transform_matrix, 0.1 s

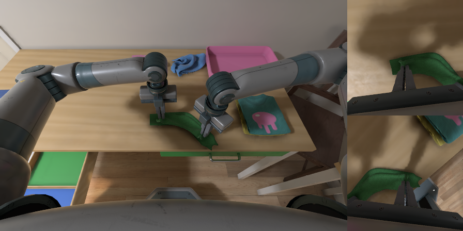R 404 -128 805, 0 0 -100, -79 -62 0, 4. L 490 54 802, 0 0 -100, 4 -100 0, 4. Base. Head 0 57. Camera 126 0 1365, 54 0 -84, 0 -100 0
right matrix: 0.615 -0.788 -0.004 0.404 -0.788 -0.615 0.002 -0.128 -0.004 0.002 -1.000 0.805; gripper: 0.004
left matrix: 0.999 0.041 -0.002 0.490 0.041 -0.999 0.000 0.054 -0.002 0.000 -1.000 0.802; gripper: 0.004
base: 0.000 0.000 0.000
head: 0.001 0.994

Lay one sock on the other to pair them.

right matrix: 0.614 -0.789 -0.002 0.406 -0.789 -0.614 0.002 -0.128 -0.003 0.000 -1.000 0.789; gripper: 0.001
left matrix: 0.999 0.032 0.005 0.491 0.032 -0.999 0.001 0.055 0.005 0.000 -1.000 0.787; gripper: 0.005
